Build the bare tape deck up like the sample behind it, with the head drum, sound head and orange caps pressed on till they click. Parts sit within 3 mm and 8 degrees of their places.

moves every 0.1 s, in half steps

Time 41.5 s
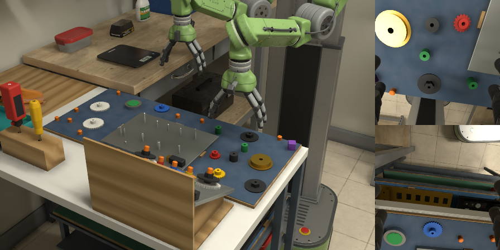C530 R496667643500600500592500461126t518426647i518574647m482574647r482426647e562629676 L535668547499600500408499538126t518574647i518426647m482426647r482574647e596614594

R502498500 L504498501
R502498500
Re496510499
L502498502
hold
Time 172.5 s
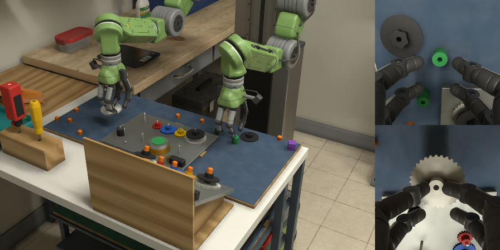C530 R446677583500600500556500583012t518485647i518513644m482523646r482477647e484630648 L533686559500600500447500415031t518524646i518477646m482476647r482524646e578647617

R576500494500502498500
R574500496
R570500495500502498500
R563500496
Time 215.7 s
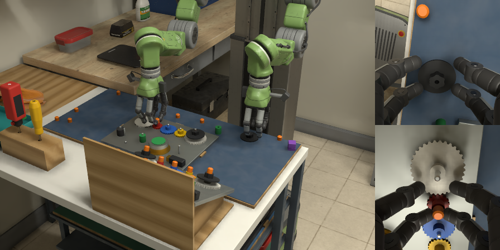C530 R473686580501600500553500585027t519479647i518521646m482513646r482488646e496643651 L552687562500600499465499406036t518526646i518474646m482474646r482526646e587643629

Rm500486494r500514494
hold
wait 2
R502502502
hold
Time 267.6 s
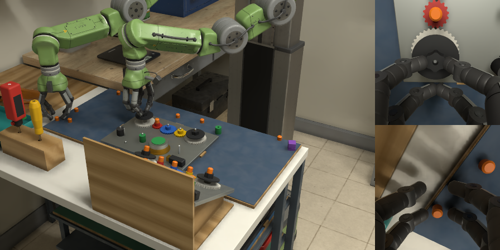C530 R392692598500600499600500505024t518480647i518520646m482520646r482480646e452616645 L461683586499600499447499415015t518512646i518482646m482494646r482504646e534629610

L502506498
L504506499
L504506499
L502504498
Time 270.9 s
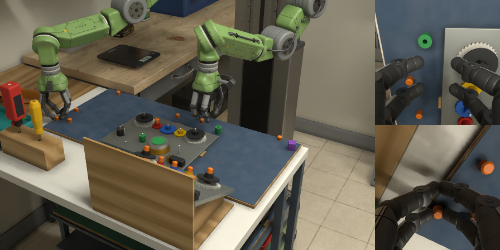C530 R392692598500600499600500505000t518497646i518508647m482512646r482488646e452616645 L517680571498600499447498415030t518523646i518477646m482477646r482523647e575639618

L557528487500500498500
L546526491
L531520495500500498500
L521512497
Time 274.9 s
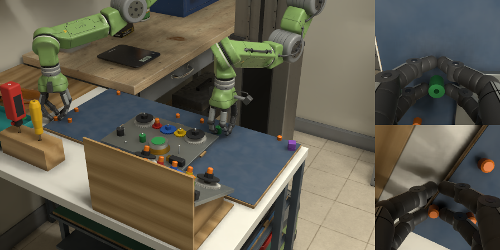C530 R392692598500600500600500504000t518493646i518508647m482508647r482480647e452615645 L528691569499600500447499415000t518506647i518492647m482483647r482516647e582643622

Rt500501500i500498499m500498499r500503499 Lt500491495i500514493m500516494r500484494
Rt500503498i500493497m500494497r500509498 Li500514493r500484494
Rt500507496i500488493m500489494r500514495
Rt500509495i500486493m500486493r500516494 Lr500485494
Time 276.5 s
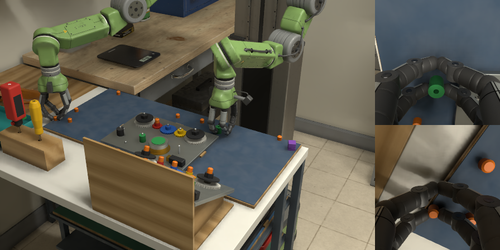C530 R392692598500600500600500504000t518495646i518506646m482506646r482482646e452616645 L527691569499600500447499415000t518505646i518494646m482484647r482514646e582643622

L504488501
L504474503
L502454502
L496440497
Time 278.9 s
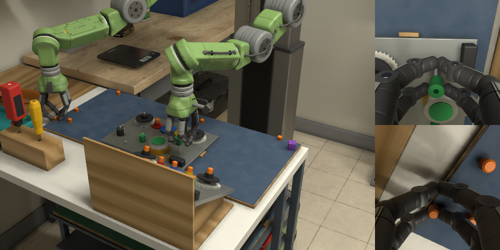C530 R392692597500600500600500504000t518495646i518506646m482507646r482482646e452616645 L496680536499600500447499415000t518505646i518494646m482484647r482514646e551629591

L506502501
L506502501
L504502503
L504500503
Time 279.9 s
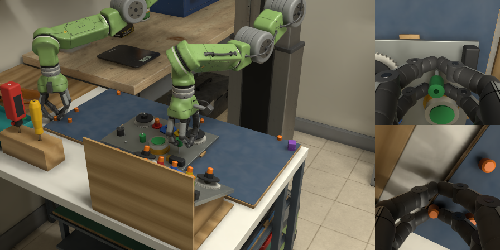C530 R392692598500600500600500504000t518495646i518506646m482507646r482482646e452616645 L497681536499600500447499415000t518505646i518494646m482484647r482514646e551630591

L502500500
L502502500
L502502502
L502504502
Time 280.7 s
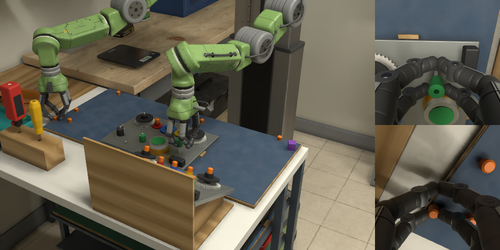C530 R392692598500600500600500504000t518495646i518506646m482507646r482482646e452616645 L497682535499600500447499415000t518505646i518494646m482485646r482514646e551630591

hold
hold
hold
hold
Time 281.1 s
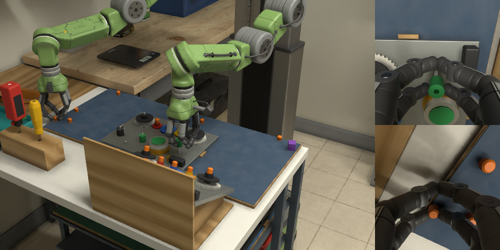C530 R392692598500600500600500504000t518495646i518506646m482507646r482482646e452616645 L497682536499600500447499415000t518505646i518494646m482485646r482514646e551630591

hold
L504498503
hold
L504500503
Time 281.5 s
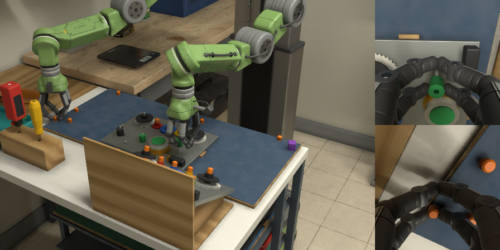C530 R392692597500600500600500504000t518495646i518506646m482507646r482482646e452616645 L497682536499600500447499415000t518505646i518494646m482485646r482514646e551630591

hold
L502502500
L502504500
L504504501
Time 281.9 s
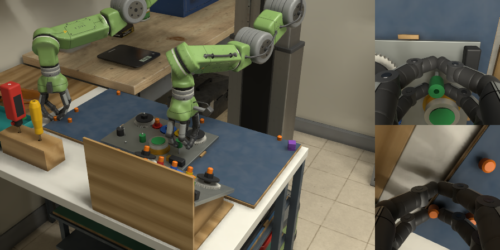C530 R392692598500600500600500504000t518495646i518506646m482507646r482482646e452616645 L497683536499600500447499415000t518505646i518494646m482485646r482514646e551630591

L504504501
L504504501
L504506501
L504506501
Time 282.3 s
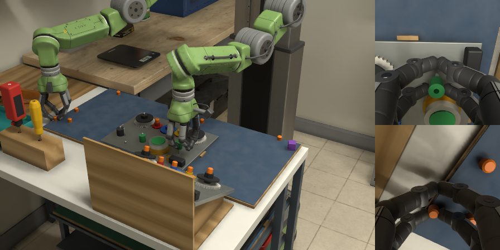C530 R392692598500600499600500504000t518495646i518506646m482507646r482482646e452616645 L497684536499600500447499415000t518505646i518494646m482485646r482514646e551631591

L504506501
L504508501
L504508501498500500500
L504508501
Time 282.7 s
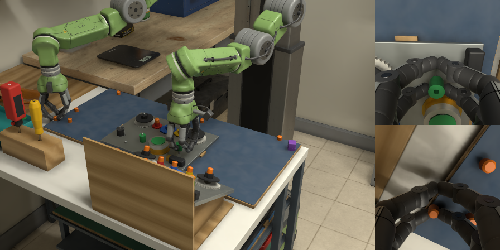C530 R392692598500600499600500504000t518495646i518506646m482507646r482482646e452616645 L497686536499600499447499415000t518505646i518494646m482485646r482514646e551632591

L506508501
L506508501
L506508501
L504508501
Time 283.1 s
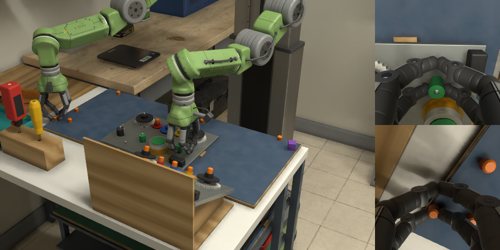C530 R392692598500600499600500504000t518495646i518506646m482507646r482482646e452616645 L497688536499600499447499415000t518505646i518494646m482485646r482514646e552632592

L504508501
L506506501
L506504501
L506504501
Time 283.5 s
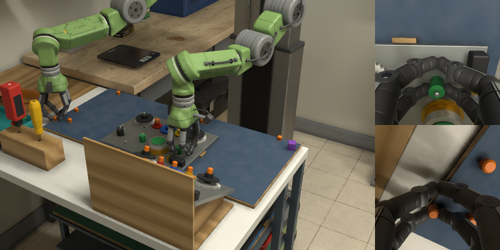C530 R392692598500600499600500504000t518495646i518506646m482507646r482482646e452616645 L497689536499600499447499415000t518505646i518494646m482485646r482514646e552633592

L506504501
L506504501
hold
hold
L504498501
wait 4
L504498501
hold
hold
hold
Li500512494m500514494r500486494
Lt500500499i500503497m500507497r500493497
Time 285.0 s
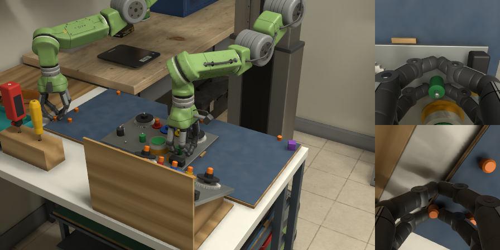C530 R392692598500600499600500504000t518495646i518506646m482507646r482482646e452616645 L497689536500600499447499415000t518505646i518494646m482485646r482514646e552633592

Lt500512500i500490500m500497499r500504499
Lt500518501i500483501m500492500r500509500
Lt500516501m500491500r500510500
Lm500493501
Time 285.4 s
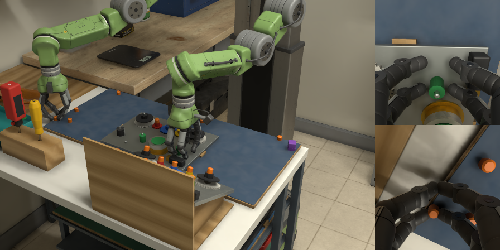C530 R392692597500600500600500504000t518495646i518506646m482507646r482482646e452616645 L497689536500600499447499415027t518522647i518479647m482477646r482523646e552633592

Lr500503500
Li500498500m500499500
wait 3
L502494502
R504494503 L504484503
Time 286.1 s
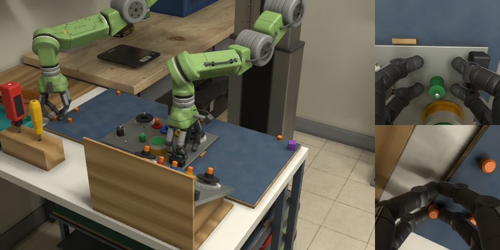C530 R392692597500600500600500504000t518495646i518506646m482507646r482482646e452616645 L497689536500600499447499415032t518524647i518476647m482476646r482524646e552633592

R506488503 L504472501
R505478505 L506460499500502500500
R503462505 L514452502500506500500
R506450501500496500500 L530454503500514500500
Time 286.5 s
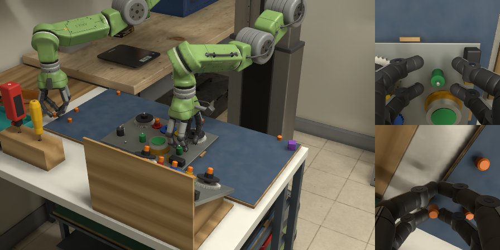C530 R392688598500600499600500504000t518495646i518506646m482507646r482482646e453618646 L499681536499600499445498416032t518524647i518476647m482476646r482524646e552631592

R513440496500488500500 L552472505498524498500
R527444486500478500500 L570490505496530497500
R551466472500472500500 L578498507496534497500
R573486461502468500500 L580500507496534497500
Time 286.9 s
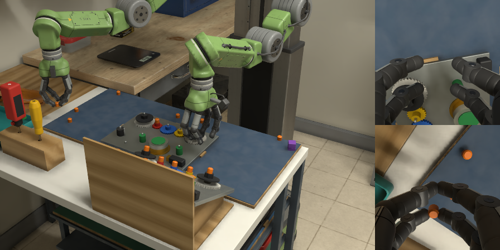C530 R397678594499600499598501519000t518495646i518506646m482507646r482482646e457621645 L512677537500600496429497430032t518524647i518476647m482476646r482524646e561632597

R578494458502468500500 L578500507496534497500
R578496458500468498500 L576500508496534497500
R577500462500468498500 L577500511497534495500
R575502464500468500500 L577500511497534495500
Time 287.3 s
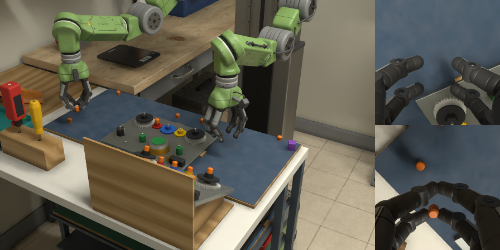C530 R412677586500600499592501539000t518495646i518506646m482507646r482482646e466626642 L526677538499600493415496448032t518524647i518476647m482476646r482524646e571634605

R575500462500468500500 L577500511496534497500
R577500462500468498500 L576498508496534497500
R576498460500468500500 L576498508496534497500
R578500460500468500500 L576500508497534495500
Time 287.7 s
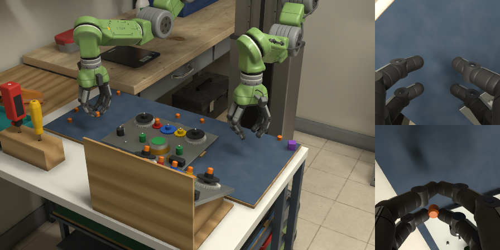C530 R431678577499600500578501563000t518495646i518506646m482507646r482482646e475628639 L545677540498599490403496476032t518524647i518476647m482476646r482524646e579635614

R578498460500468500500 L576502508497532495500
R577498464500468498500 L576504506496532497500
R573496463500470498500 L574508508496534497500
R571498465500474500500 L569512509496530497500
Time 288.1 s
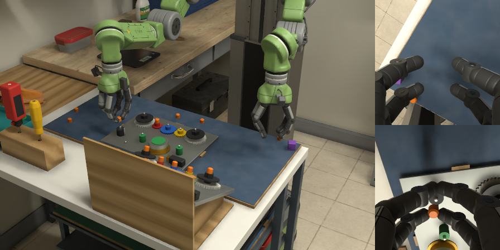C530 R448677568500600500560500580000t518495646i518506646m482506646r482482646e482629636 L562678542497599488400497501032t518524647i518476647m482476646r482524646e584635622

R566498466498484500500 L563520508496522497500
R562500470498494500500 L554526507498514498500
R551506476 L543524507498508498500
R537514484 L534518506
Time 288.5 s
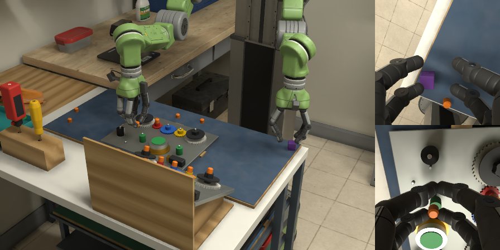C530 R462678561499600500554501584000t518495646i518506646m482506646r482482646e488628632 L574683543496599486401498514032t518524647i518476647m482476646r482524646e586636627

R522516491500500498500e507498497 L521512506e499512504
R511512498 L513506504
hold
hold
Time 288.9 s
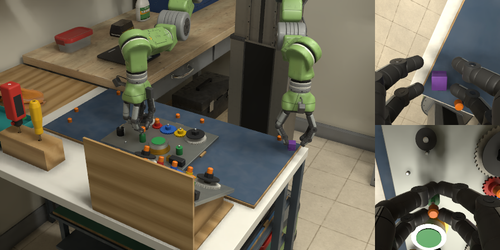C530 R465681559500600500554500584000t518495646i518506646m482506646r482483646e489628632 L577685543497599486401499514032t518524647i518476647m482476646r482524646e586638628

hold
hold
hold
R495500503 L497498504
hold
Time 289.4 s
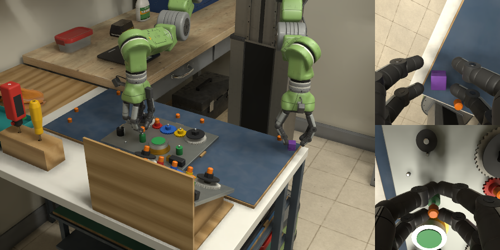C530 R464681559500600500554500584000t518495646i518506646m482506646r482483646e489628632 L577685544497599486401499514032t518524647i518476647m482476646r482524646e586638628

hold
hold
R500500502
hold
R499502504
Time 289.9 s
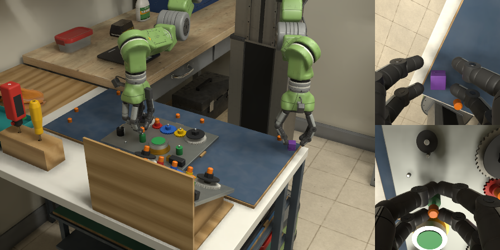C530 R464681559500600500554500584000t518495646i518506646m482506646r482483646e489628632 L577685544497599486401499514032t518524647i518476647m482476646r482524646e586638628

R497502504
R497502504
hold
R500500502
hold
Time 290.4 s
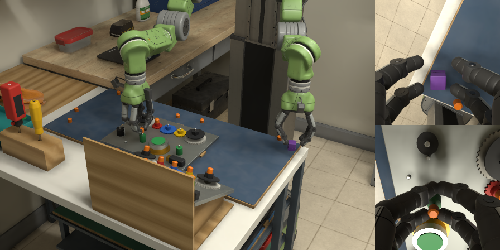C530 R464682559500600500554500584000t518495646i518506646m482506646r482483646e489628632 L577685544497599486401499514032t518524647i518476647m482476646r482524646e586638628

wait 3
R501500504
hold
R501500504
R502502502
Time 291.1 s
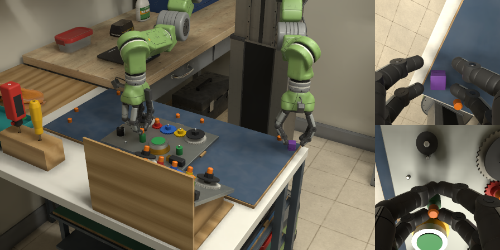C530 R464682560500600500554500584000t518495646i518506646m482506646r482483646e489628632 L577685544497599486401499514032t518524647i518476647m482476646r482524646e586638628

R502502502
hold
R500502502
hold
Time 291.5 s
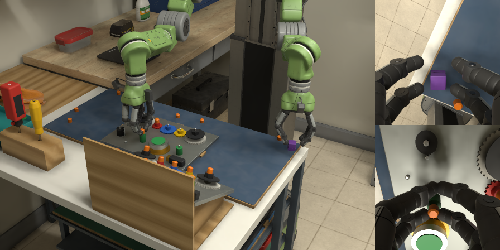C530 R464683560500600500554500584000t518495646i518506646m482506646r482483646e489629632 L577685544497599486401499514032t518524647i518476647m482476646r482524646e586638628

R500502502
R500504502
hold
R500500502
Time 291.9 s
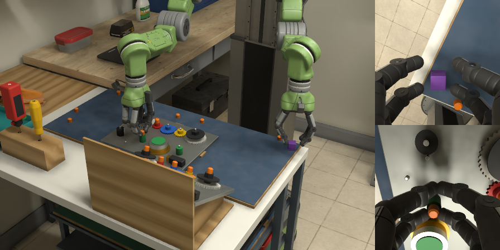C530 R464684559500600500554500584000t518495646i518506646m482507646r482483646e489629632 L577685544497599486401499514032t518524647i518476647m482476646r482524646e586638628

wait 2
Rt500507496
Rt500501498i500495496m500494496r500509497
Rt500490501i500508500m500507500r500500499
Rt500483501i500517501m500516501r500494501
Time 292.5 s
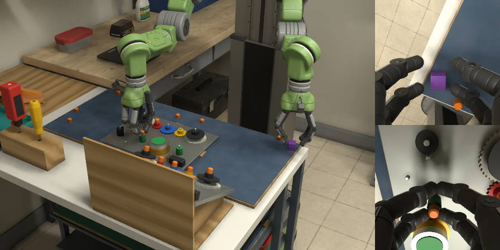C530 R464684559500600500554500584000t518492645i518507645m482509646r482483646e489629632 L577685544497599486401499514032t518524647i518476647m482476646r482524646e586638628

Rt500484501i500517502m500517501r500493501
Rr500493501
Rt500496500m500505500r500497500
Rr500499500
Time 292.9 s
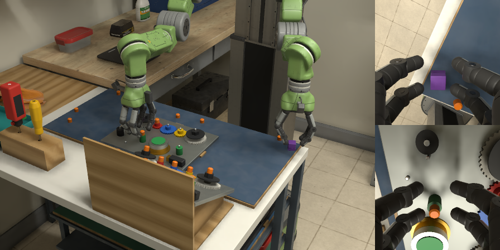C530 R464684559500600500554500584031t518476646i518523647m482524647r482476646e489629632 L577685544497599486401499514032t518524647i518476647m482476646r482524646e586638628

hold
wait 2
R499494504
R498490502
R496488501
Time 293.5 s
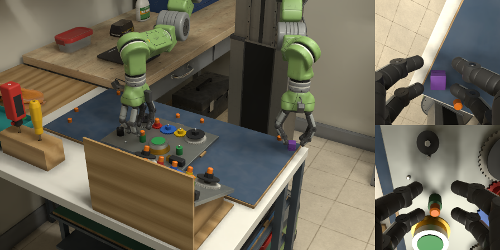C530 R464683559500600500554500584032t518476646i518524647m482524647r482476646e489628632 L577685544497599486401499514032t518524647i518476647m482476646r482524646e586638628

R494486501
R496486501498498500500
R498486502
hold
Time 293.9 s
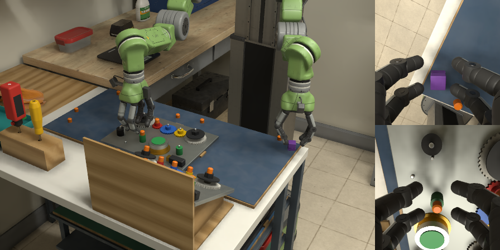C530 R463680559500600499553501585032t518476646i518524647m482524647r482476646e488628632 L577685544497599486401499514032t518524647i518476647m482476646r482524646e586638628

hold
hold
R500498502t500504500i500495500m500495500r500505500
hold
R500498502t500504500i500495500m500495500r500505500
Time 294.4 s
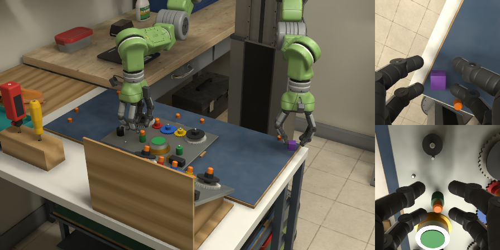C530 R463680559500600499553500585024t518479646i518520647m482521647r482480646e488627631 L577685544497599486401499514032t518524647i518476647m482476646r482524646e586638628

Rt500504500i500495500m500495500r500505500
R500498502t500504500i500495500m500495500r500505500
Rt500504500i500495500m500495500r500505500
Rt500504500i500495500m500495500r500505500
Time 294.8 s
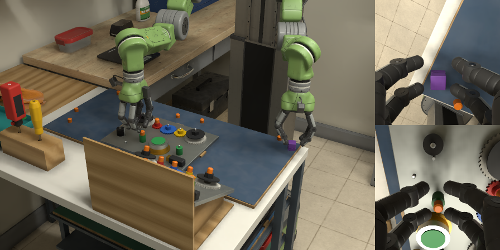C530 R463680559500600499553500585014t518484646i518514647m482515647r482485647e488627631 L577685544497599486401499514032t518524647i518476647m482476646r482524646e586638628

Rt500504500i500495500m500495500r500505500
Rt500504500i500495500m500495500r500505500
Rt500504500i500495500m500495500r500505500
Rt500504500i500495500m500495500r500505500
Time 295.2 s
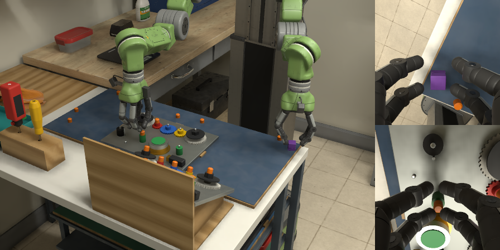C530 R463680559500600499553500585004t518489646i518509647m482509647r482491647e488627631 L577685544497599486401499514032t518524647i518476647m482476646r482524646e586638628

Rt500504500i500495500m500495500r500505500
Rt500504500i500496500m500495500r500505500
Rt500504500
Rt500502499i500496498m500496498r500504498
R500500502t500506497i500490495m500490495r500510495
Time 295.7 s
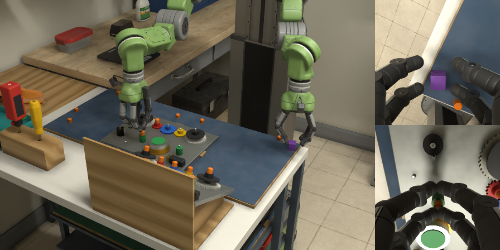C530 R463680559500600499553500585000t518493647i518506647m482507648r482494647e488627631 L577685544497599486401499514032t518524647i518476647m482476646r482524646e586638628

Rt500510495i500484492m500484492r500516492
Rt500512495i500482491m500481491r500519491
hold
Rt500511495r500518491
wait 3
R500500502
R500502502
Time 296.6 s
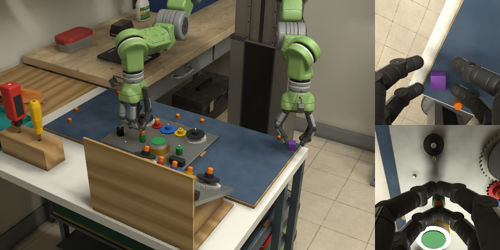C530 R462681559500600499553501585000t518494646i518504646m482505647r482495647e488627631 L577685544497599486401499514032t518524647i518476647m482476646r482524646e586638628

R499504504
hold
R501504504
R501506504m500483491r500517491 L500498502
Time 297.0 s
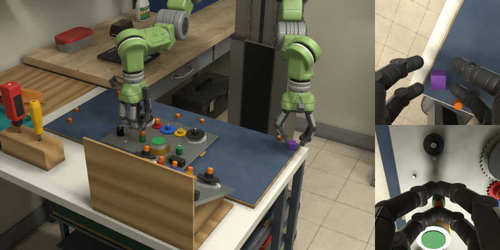C530 R462681559500600499553501585000t518494646i518504646m482505647r482495647e488627631 L577685544497599486401499514032t518524647i518476647m482476646r482524646e586638628

R501508504t500506497i500489495m500489495r500511495
R501510506t500505498i500490496m500490496r500510496
R501510506
R501512504
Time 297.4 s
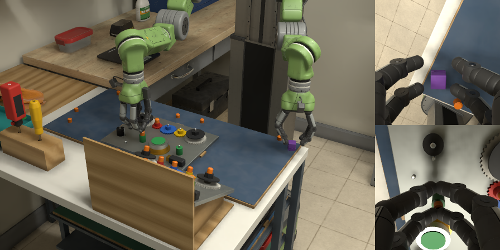C530 R463681559500600499553501585000t518493647i518505647m482505647r482494647e488628631 L577685544497599486401499514032t518524647i518476647m482476646r482524646e586638628

R501512504
hold
R499514506
R499516506
R501516506
